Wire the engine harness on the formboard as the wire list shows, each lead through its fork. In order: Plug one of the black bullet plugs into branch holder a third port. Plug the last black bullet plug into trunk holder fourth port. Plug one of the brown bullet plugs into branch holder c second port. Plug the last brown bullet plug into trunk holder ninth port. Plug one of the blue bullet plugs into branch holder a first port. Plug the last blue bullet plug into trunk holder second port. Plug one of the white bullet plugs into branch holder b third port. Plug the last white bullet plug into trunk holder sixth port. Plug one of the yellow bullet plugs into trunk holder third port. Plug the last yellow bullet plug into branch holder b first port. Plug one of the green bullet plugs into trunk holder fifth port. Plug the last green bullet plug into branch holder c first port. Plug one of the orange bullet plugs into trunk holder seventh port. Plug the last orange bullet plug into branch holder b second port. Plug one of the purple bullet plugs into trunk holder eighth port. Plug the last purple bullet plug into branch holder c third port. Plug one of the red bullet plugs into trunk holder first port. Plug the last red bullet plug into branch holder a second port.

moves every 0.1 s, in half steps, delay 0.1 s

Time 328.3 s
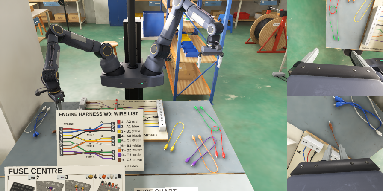C531 R373691512500600501430500572023e367597581 L600638557500600500400500499110e562555620

R467540450497480501500e495562462
R480528471497486501500e495544478
R490514489
hold
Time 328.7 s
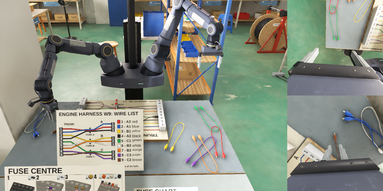C531 R368698504501600500423500564023e366607576 L600638557500600500400500499110e562555620

R500500500
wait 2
R501498503
hold
Re516482489
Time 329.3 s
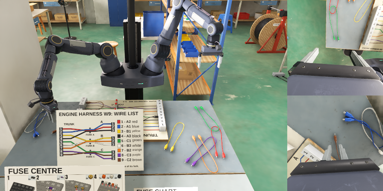C531 R368698504500600500423500564023e366607576 L600638557500600500400500499110e562555620

Re530466481
Re537462478
Re538466476
Re540468477
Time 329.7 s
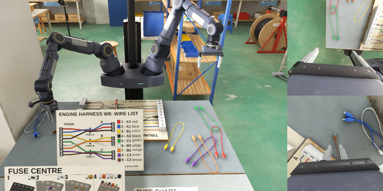C531 R368698504500600500423500564023e371601573 L601638557500600500400500499110e562555620

Re540472477
Re541476475
Re540480477
Re542482476
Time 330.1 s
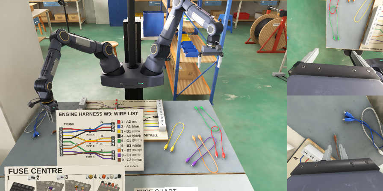C531 R368698504500600500423500564023e381594567 L600638557500600500400500499110e562555620

Re542486476
Re543488475
Re543490475
Re543494475
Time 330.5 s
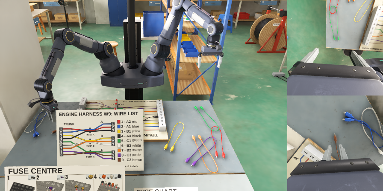C531 R368698504500600500423500564023e390591562 L601638557500600500400500499110e562555620

Re540498477
hold
hold
hold
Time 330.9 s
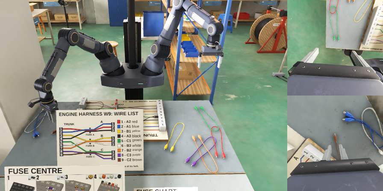C531 R368698504500600500423500564023e395591560 L601638557500600500400500499110e562555620

R497524501500498500500
R496548500500496500500
R496564500502496501500
R497560501499496502500
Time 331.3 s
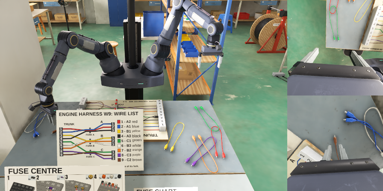C531 R367705504500600500422500562023e394594558 L601638557500600500400500499110e562555620

R500554500
R501544503
R499534502500500500500
R498528503
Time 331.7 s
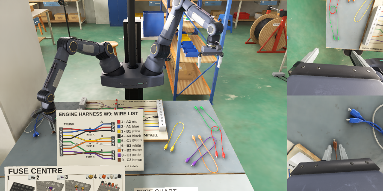C531 R367716503500600500421500561023e393602555 L601638557500600500400500499110e562555620

R497516501
hold
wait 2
R501498503500500500477
hold
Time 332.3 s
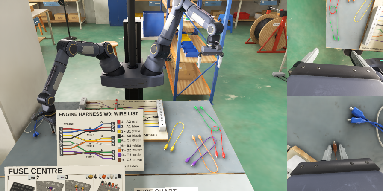C531 R367719503500600500421500561023e392605553 L601638557500600500400500499110e562555620

hold
hold
hold
hold
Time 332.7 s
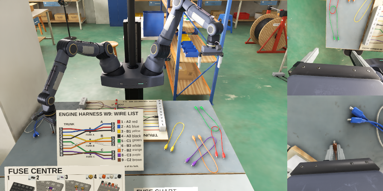C531 R367719503500600500421499561011e392605553 L601638557500600500400500499110e562555620

R499484502
R500462500
R501432503500498500500
R503404507500494500500
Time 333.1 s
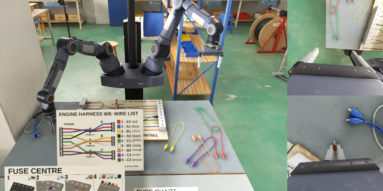C531 R367712503499600500421499561011e393600555 L600638557500600500400500499110e562555620

R509384512500488500500
R515378518500482500500
R518376525500474500500
R521378531503468499500
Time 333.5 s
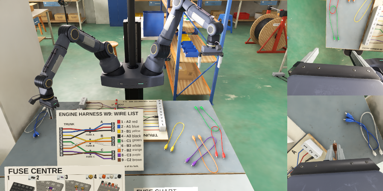C531 R370687507499600499414500550011e396582566 L601638557500600500400500499110e562555620

R523382535503464499500
R524388533501462498500
R527386533500460500500
R528384535500458500500
